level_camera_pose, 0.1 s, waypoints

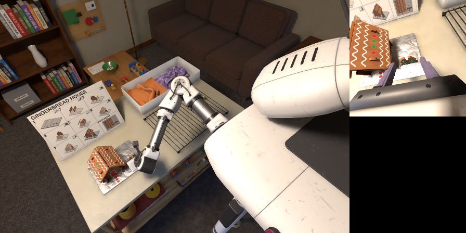R -246 915 485, -45 71 54, 77 1 63, 64. Base. Camera 1816, -3 77 63, 100 4 0
R438729371455571554577501563064 B500500500

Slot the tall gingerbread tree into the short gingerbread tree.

R447719377468573560589500546064
